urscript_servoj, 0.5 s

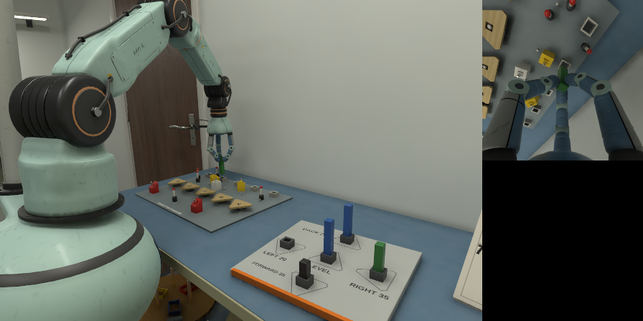R joints -27 48 75 -2 54 28, 546 278 97, 0 0 -100, 100 0 0, 11, tips 0 -14 145, 13 5 147, -12 6 147. Torso joints 322. Base. Camera -153 -591 348, 66 72 -23, 73 -68 -4
servoj([-0.4671, 0.8394, 1.3054, -0.0324, 0.9364, 0.4826])
rq_move(235)
set_thumb([0.000, -0.014, 0.145])
set_index([0.013, 0.005, 0.147])
set_middle([-0.012, 0.006, 0.147])
set_torso([0.322])
set_base([0.000, 0.000, 0.0000])

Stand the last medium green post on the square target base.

servoj([-0.3715, 0.6501, 1.6023, -0.0307, 0.8297, 0.3752])
rq_move(255)
set_thumb([0.000, -0.013, 0.145])
set_index([-0.002, 0.002, 0.140])
set_middle([0.004, 0.003, 0.139])
